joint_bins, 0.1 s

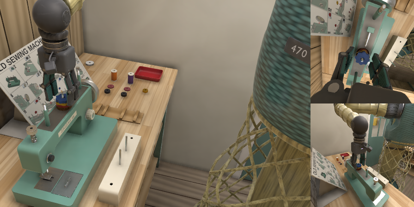R joints 99 79 59 123 78 70 -4, 543 -427 236, 0 0 -100, -77 64 0, 54. Torso joints 847. Base. Camera 634 266 694, -41 -70 -58, -89 45 9

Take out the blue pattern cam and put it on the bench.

128 128 128 128 128 128 128 74 128 128 128 128
